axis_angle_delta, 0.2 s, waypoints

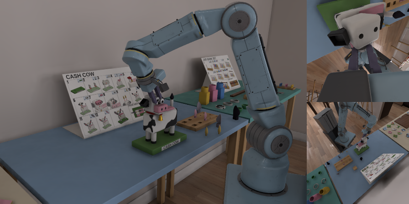R 463 8 213, -21 -43 -88, -34 -81 48, 19. Base. Camera 191 893 461, 29 -92 -27, -95 -31 2

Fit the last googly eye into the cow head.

position: 0.0 -0.1 -0.4; rotation: 0.15 -0.56 -0.81 0.1; gripper: 1.0
base: 0.0 0.0 0.0
